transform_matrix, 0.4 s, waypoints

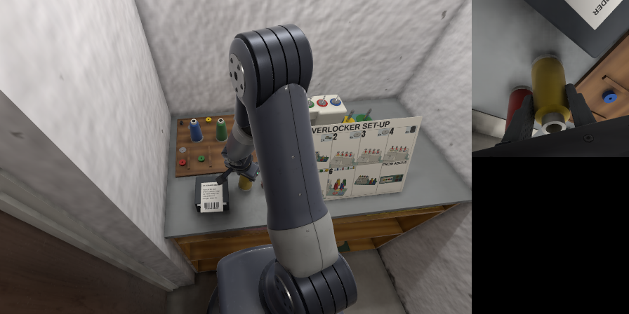R 447 54 97, 21 -17 -96, 63 78 0, 41. Base. Head -7 54. Camera 14 145 817, 58 -8 -81, -13 -99 0
matrix: -0.747 0.630 0.211 0.447 0.606 0.777 -0.172 0.054 -0.273 -0.001 -0.962 0.097; gripper: 0.041
base: 0.000 0.000 0.000
head: -0.127 0.942

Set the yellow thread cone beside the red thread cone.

matrix: -0.746 0.630 0.213 0.448 0.606 0.776 -0.172 0.053 -0.274 0.001 -0.962 0.086; gripper: 0.031
head: -0.126 0.941
